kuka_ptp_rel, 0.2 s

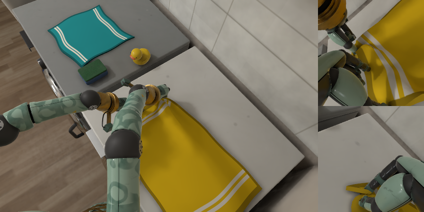R joints 109 -12 -7 57 -35 -32 86, 561 -180 15, 7 5 -100, 69 -72 1, 0, tips 12 24 104, 15 35 102, 5 38 53. L joints 88 -2 75 55 97 38 -166, 476 -99 13, -10 -12 -99, -71 70 -1, 44, tips 13 -3 104, 13 -84 106, 5 -37 62. Torso joints 658. Camera 191 -200 710, 44 2 -90, 15 -99 6

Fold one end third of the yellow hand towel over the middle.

R: PTP_REL {A1 -0.04, A2 0.02, A3 0.01, A4 -0.08, A5 0.00, A6 -0.03, A7 -0.03}
L: PTP_REL {A1 -0.56, A2 -1.20, A3 0.46, A4 -2.37, A5 0.54, A6 0.48, A7 -1.44}
L: GRIP(28.4)
L: SET_thumb({thumb_x 0.0, thumb_y -1.5, thumb_z 0.9})
